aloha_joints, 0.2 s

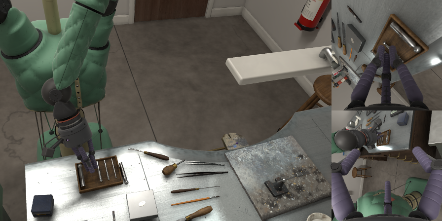R joints 37 -26 30 129 69 48 62, 390 -228 230, 65 58 -49, 50 -81 -29, 102. L joints -23 31 33 90 95 -42 61, 590 39 53, 51 24 -83, -38 -80 -47, 12. Torso joints 280. Camera 1108 7 873, -61 29 -74, 31 95 11
[-0.397, 0.535, 0.576, 1.564, 1.667, -0.732, 1.057, 0.12, 0.642, -0.445, 0.527, 2.260, 1.210, 0.837, 1.085, 1.00, 0.280]

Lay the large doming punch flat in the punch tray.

[-0.351, 0.587, 0.469, 1.536, 1.937, -0.742, 0.870, 0.43, 0.642, -0.445, 0.527, 2.260, 1.209, 0.837, 1.085, 1.00, 0.280]
